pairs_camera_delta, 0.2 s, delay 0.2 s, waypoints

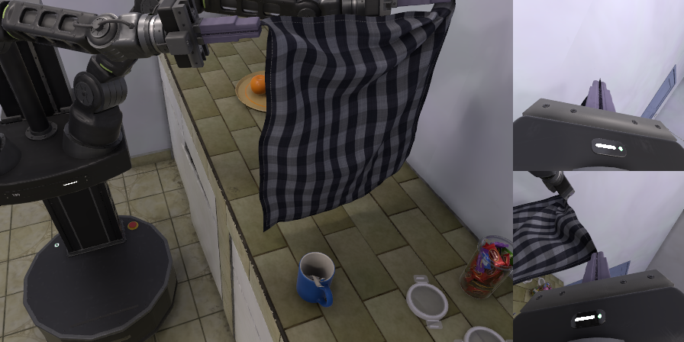R -6 -233 665, 96 2 -27, -18 -68 -71, 1. L 360 -336 786, 95 4 -31, -30 43 -85, 3. Camera 879, 2 -72 -70

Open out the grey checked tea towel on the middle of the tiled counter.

R: position x=+0 y=+1 z=+0 rotation rx=+0.3 ry=-0.7 rz=-0.3 grip=-1 | L: position x=+2 y=+1 z=+0 rotation rx=+0.2 ry=-0.5 rz=+0.3 grip=+3
